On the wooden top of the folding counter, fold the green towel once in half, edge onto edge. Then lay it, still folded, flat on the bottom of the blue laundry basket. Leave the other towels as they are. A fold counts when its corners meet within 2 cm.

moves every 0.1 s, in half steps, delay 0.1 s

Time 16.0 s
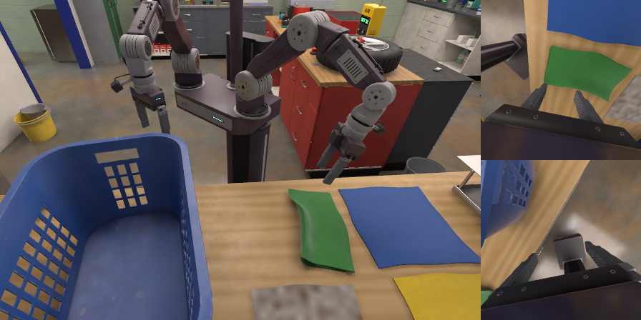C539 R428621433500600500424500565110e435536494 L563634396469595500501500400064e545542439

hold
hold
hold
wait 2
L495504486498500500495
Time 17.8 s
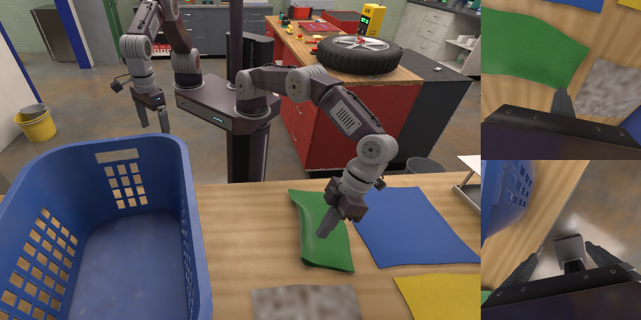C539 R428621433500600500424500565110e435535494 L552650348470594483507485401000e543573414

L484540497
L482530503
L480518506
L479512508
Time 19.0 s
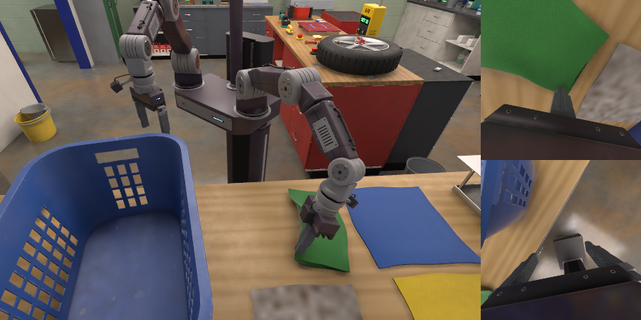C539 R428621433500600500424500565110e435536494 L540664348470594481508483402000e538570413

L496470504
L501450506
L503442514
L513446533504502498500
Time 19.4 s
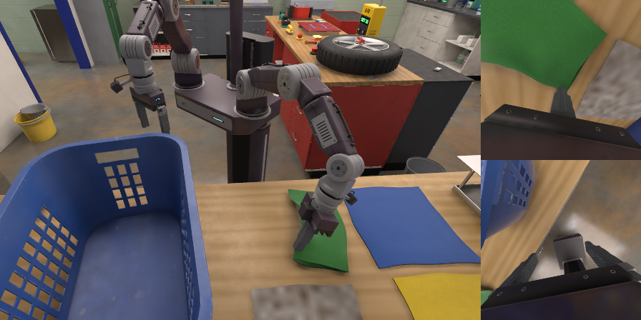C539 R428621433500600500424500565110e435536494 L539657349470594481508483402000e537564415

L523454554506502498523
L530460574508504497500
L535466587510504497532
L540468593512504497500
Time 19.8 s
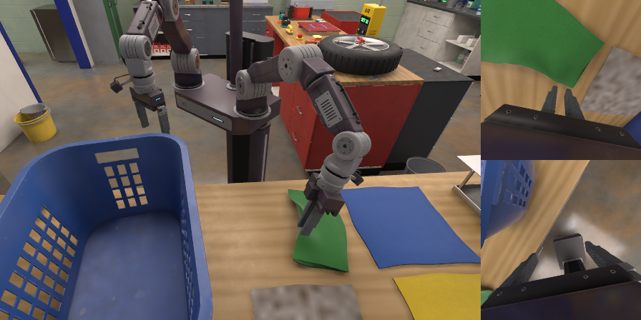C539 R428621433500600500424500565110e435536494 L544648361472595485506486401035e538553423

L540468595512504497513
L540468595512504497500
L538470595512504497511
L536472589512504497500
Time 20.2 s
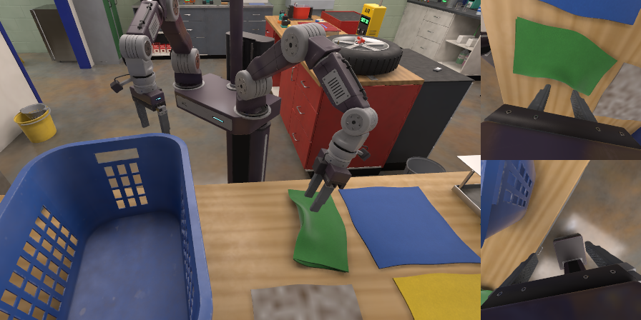C539 R428621433500600500424500565110e435536494 L552643377474596492504492400048e540546430

L533474582510504497505
L525480562508504497500
L516486543508504497500
L508492523
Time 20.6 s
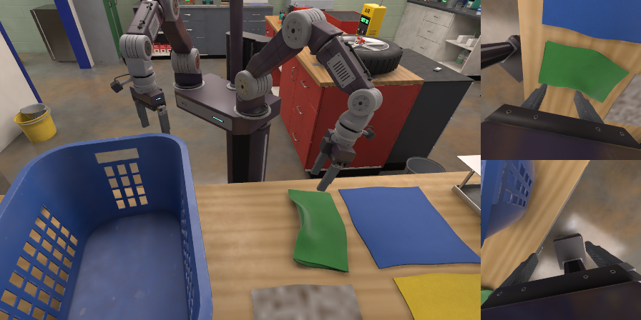C539 R428621433500600500424500565110e435536494 L559637394475597498501498400064e541539439

L503496510502500500500
hold
hold
hold
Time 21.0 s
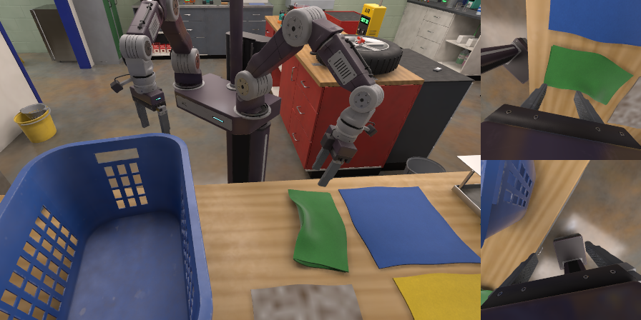C539 R428621433500600500424500565110e435536494 L560637396476597500501500400064e541539439

L499514508498502500500
L497534516496504500500
L498560528494506501500
L499578536492508499500
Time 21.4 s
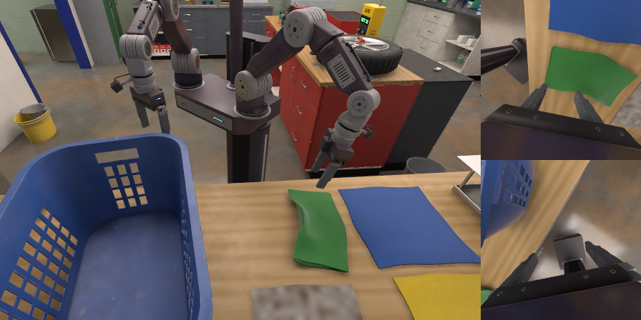C539 R428621433500600500424500565110e435536494 L560642398475597499498498400064e542540439

L499584540492508499500
L499578538492506499500
L498562528494506499500
L498542518
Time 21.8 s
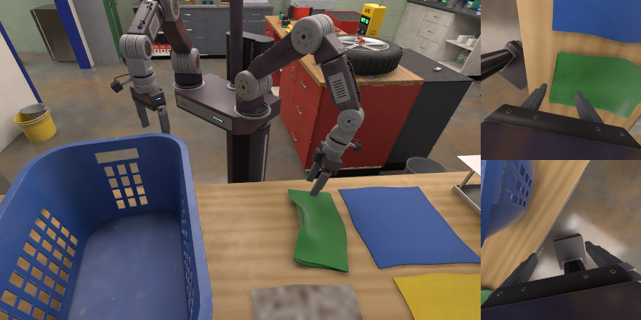C539 R428621433500600500424500565110e435536494 L560661406475597494493492401064e549545438

L499530508
L498524504498500500500
L498522502
L500520502500500500490
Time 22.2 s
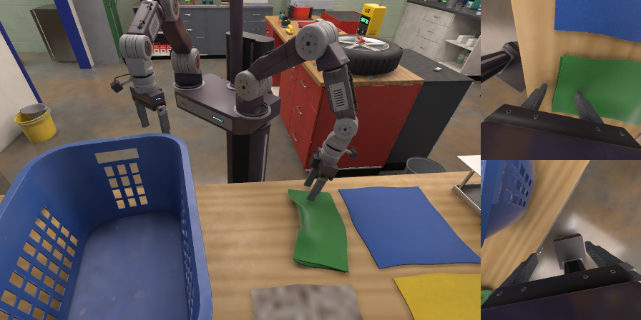C539 R428621433500600500424500565110e435536494 L560667407475597493492491401064e551548437

L500510496498500498500
L499502492496500498480
L499502488494500501500
L499502486492500501469
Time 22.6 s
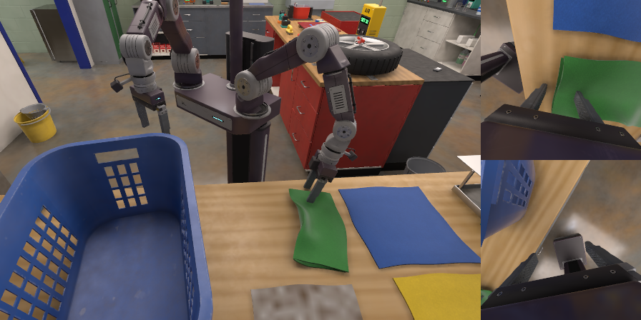C539 R428620433500600500424500565110e435536494 L560668407475596491492489401065e552549437

L498504482490500501500
L497504484488500501476
L495502488488500501500
L497502490490500501500
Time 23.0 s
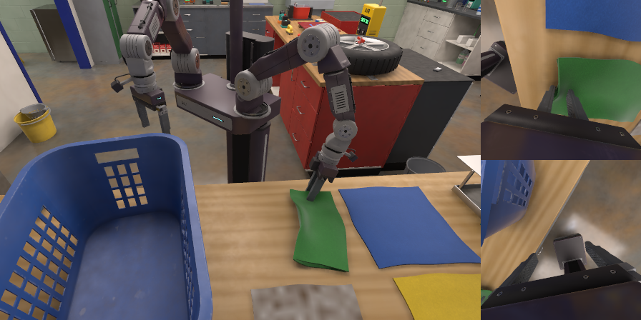C539 R428621433500600500424500565110e435536494 L560668404475595484492481402028e552549437

L497504492
L497504492498500500495
L497502492506500499500
L498500494516500499496
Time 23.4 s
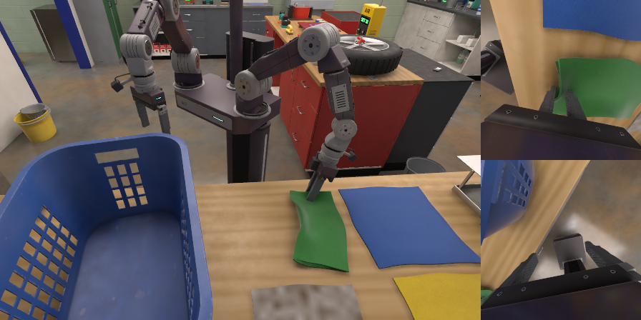C539 R428620433500600500424500565110e435536494 L560668403474595484492481402023e552549437

L496500494526500498500
L496498494532500497496
L498498496534500497500
L498498498536500497497
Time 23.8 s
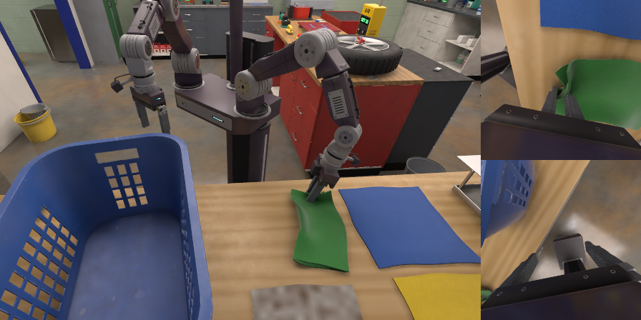C539 R428621433500600500424500565110e435536494 L560667402476597501491499400018e550551432

L498498500534500497500
L500498500528498498497
L500500500510500499500
L498502502492500501500
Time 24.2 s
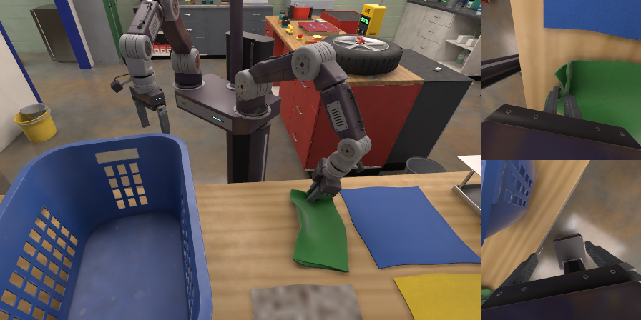C539 R428621433500600500424500565110e435536494 L560666401477595521492520402014e548558425

L498504502482500502500
L500504502480500502500
hold
hold
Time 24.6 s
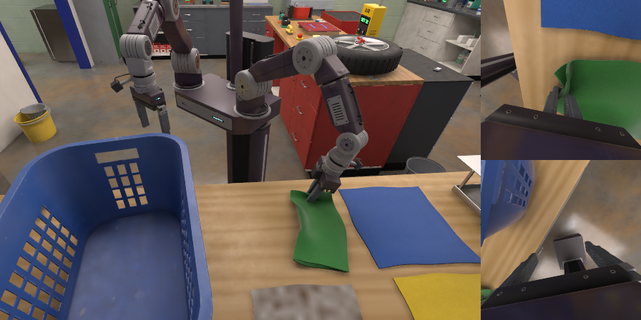C539 R428620433500600500424500565110e435536494 L560667401476597510491508401014e549554429

L498502500498500500500
L498502500498500500493
L500502502500500500493
hold
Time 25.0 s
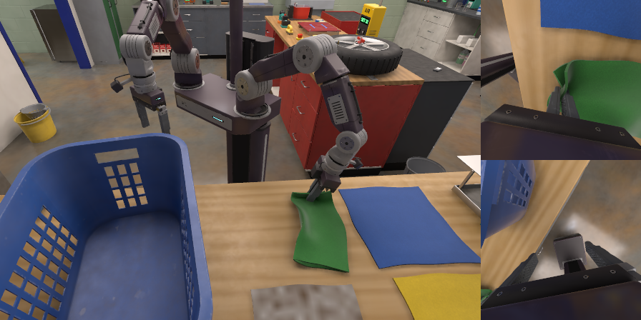C539 R428621433500600500424500565110e435536494 L560667401476597509491507401007e549554429

hold
hold
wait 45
L498502500
L498500498494500499500
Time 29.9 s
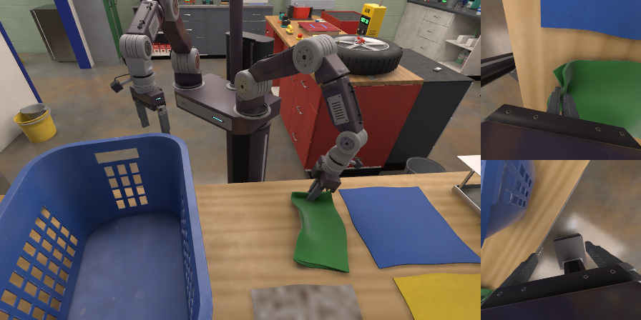C539 R428621433500600500424500565110e435536494 L560667401476597509491507401007e549554429

L500496496490500499500
L500494496490500501500
L498490496492498501500
L498480496
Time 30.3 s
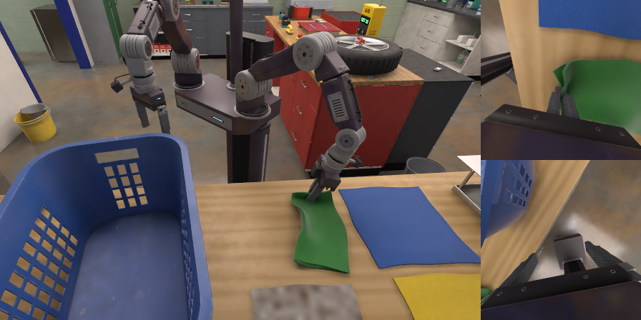C539 R428621433500600500424500565110e435536494 L560666400476597504491502400007e549552431

L498472496498500500500
L498470496
L500474498500500500507
L500490498
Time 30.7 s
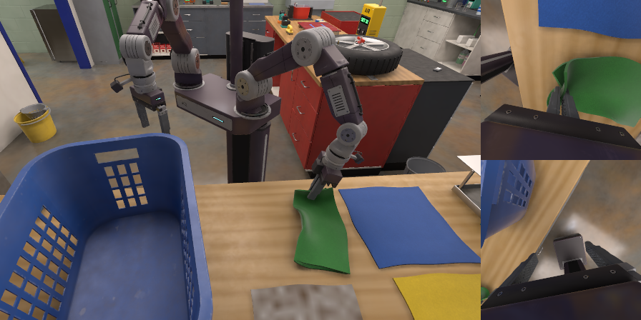C539 R428621433500600500424500565110e435536494 L559661399476597502492500400007e547549432

L500508498500500500510
L498518500
L498518500
L498518500
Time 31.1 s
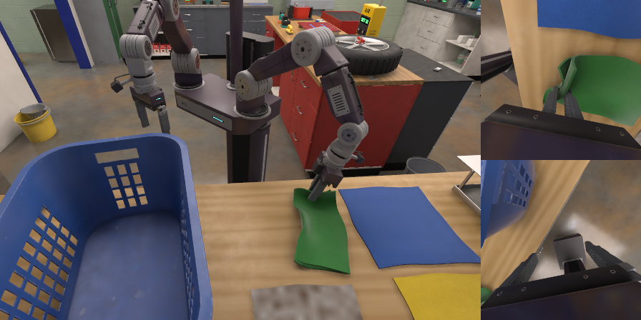C539 R428621433500600500424500565110e435536494 L560662398476597503492501400017e547550431

L498516500498500500497
L500510502498500500509
hold
hold
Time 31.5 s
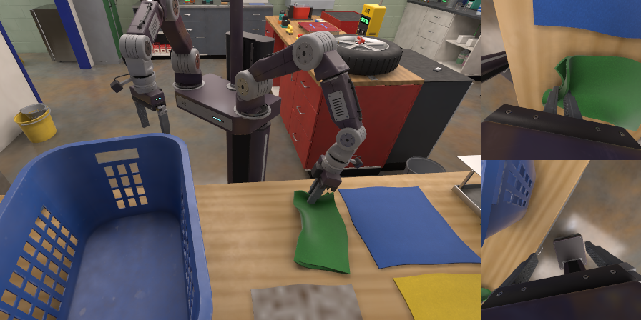C539 R428621433500600500424500565110e435536494 L559666398476597502492500400016e549552430

L498498502500500500492
L498498502500500500492
L498498502500500500492
hold
hold
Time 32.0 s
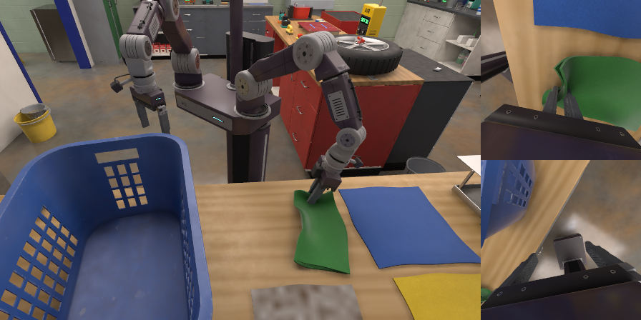C539 R428621433500600500424500565110e435536494 L559666398476597502492500400016e548552430

hold
L500500502500500500495
hold
hold
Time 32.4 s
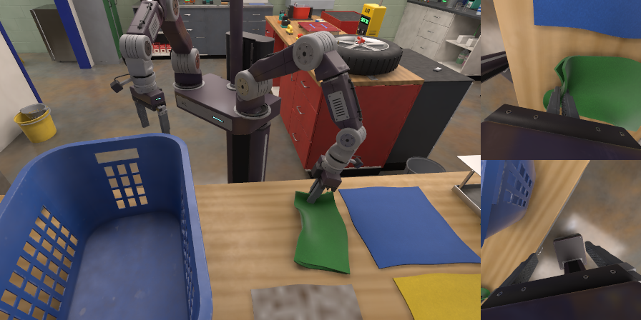C539 R428621433500600500424500565110e435536494 L559666398476597502492500400006e549552430

L498498500
hold
hold
L500498502500500500490
hold
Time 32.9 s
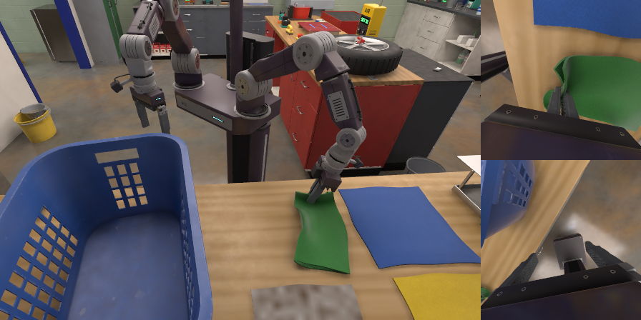C539 R428621433500600500424500565110e435536494 L559666398476597502492500400005e548552430

hold
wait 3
L498496502
L498486498
L499476494
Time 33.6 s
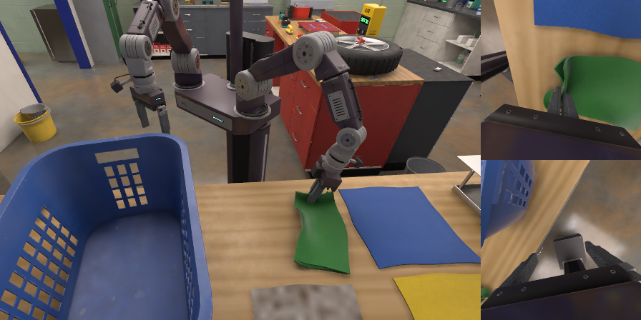C539 R428621433500600500424500565110e435536494 L559665398476597502492500400005e548552430

L499466492
L497458490
L497458490
L497464490
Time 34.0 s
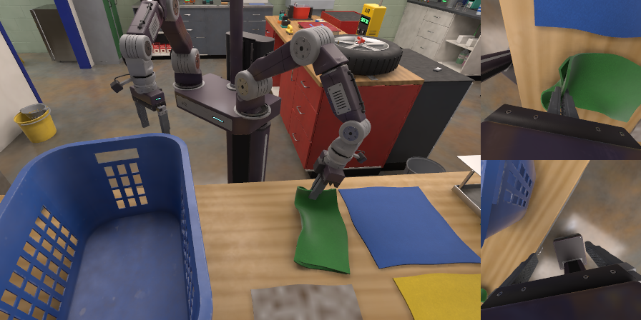C539 R428621433500600500424500565110e435536494 L559657396476597502492500400005e546548432

L499478494
hold
hold
hold
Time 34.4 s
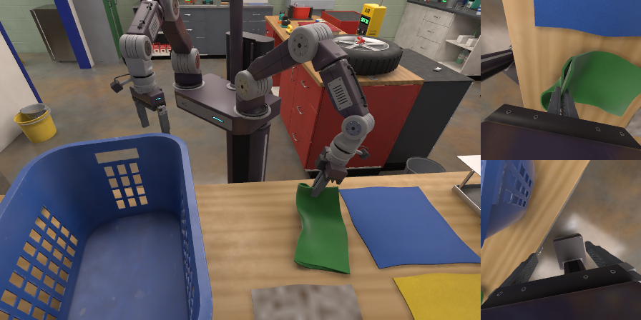C539 R428621433500600500424500565110e435536494 L559654395476597502492500400005e545548432

L498498502
L498502504496502500500
L499508508488502501500
L499512512482500502500
L499516516478500502500
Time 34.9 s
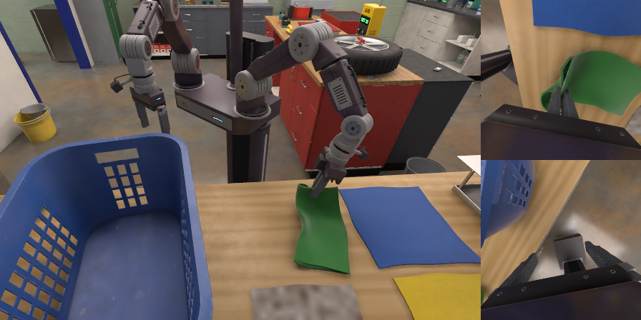C539 R428621433500600500424500565110e435536494 L559656395475597499491497400005e546547433

L501518516478500502500
L501514514480500500500
L501510510486498499510
L499504506494498501508
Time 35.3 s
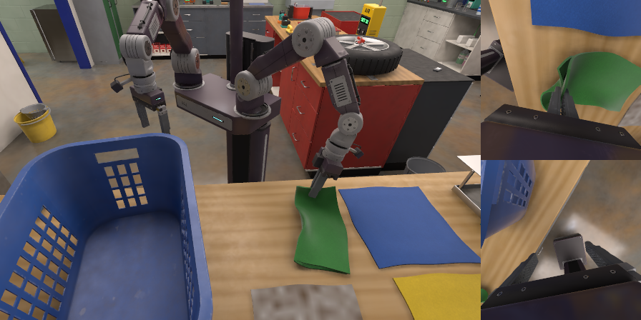C539 R428621433500600500424500565110e435536494 L559660398474595483492481402005e549545438

L498498502498500500500
hold
L498498502500500500513
hold
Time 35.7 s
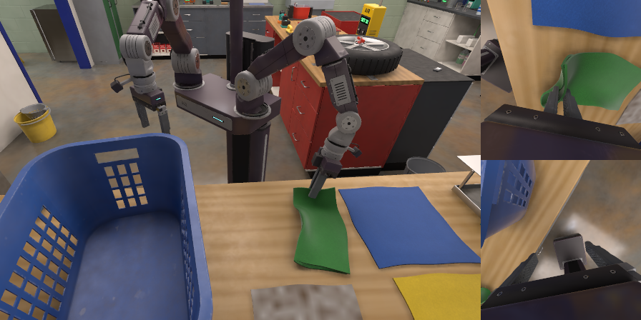C539 R428621433500600500424500565110e435536494 L559660398474595482492479403013e549545439

hold
hold
L500490504500500500503
L499478510
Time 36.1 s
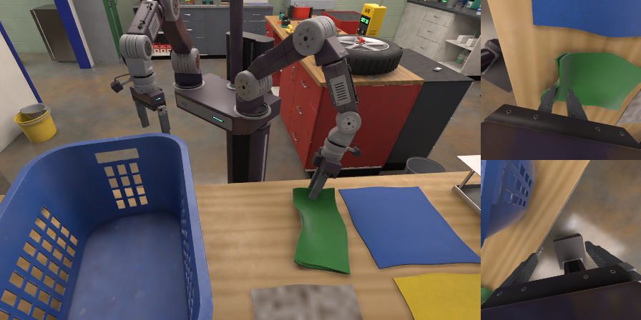C539 R428621433500600500424500565110e435536494 L559660399474595482492479402026e549545439

L499468512502500498506
L499462512504500496500
L499452508507498489516
L498438504512498481500
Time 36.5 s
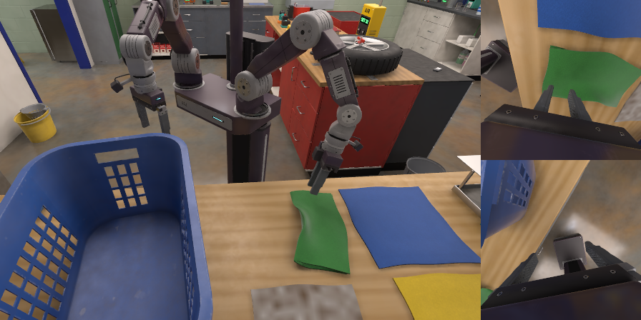C539 R428621433500600500424500565110e435536494 L560653401477596483492481402049e544539443

L498434500516498477509
L498444498514498481500
L500464498509498487500
hold
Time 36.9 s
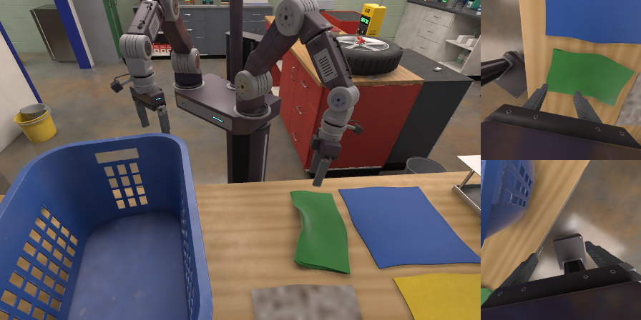C539 R428621433500600500424500565110e435536494 L559641400491599492492492401060e534533445

hold
L500498502
hold
L498500502
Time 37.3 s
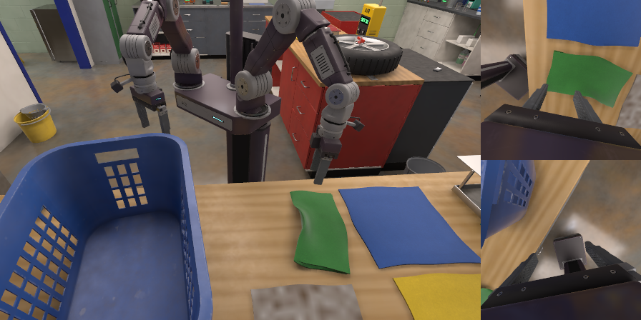C539 R428621433500600500424500565110e435536494 L560640400492599493492493401060e534533445

L499514506500500498500
L501534512498500496504
L502556518496500494500
L504572522494500495506
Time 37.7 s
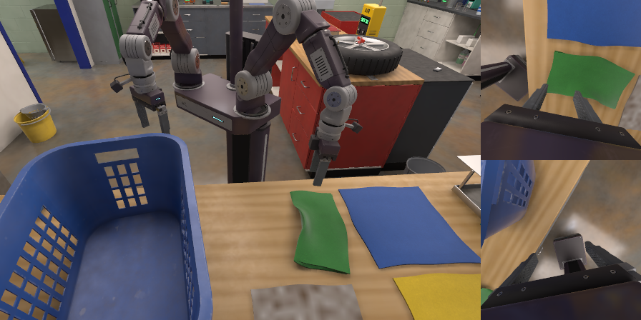C539 R428621433500600500424500565110e435536494 L560645402494600492492492401060e536534444

L506574522494498495500
L506568520493498493500
L501550514
L501534510498500496500
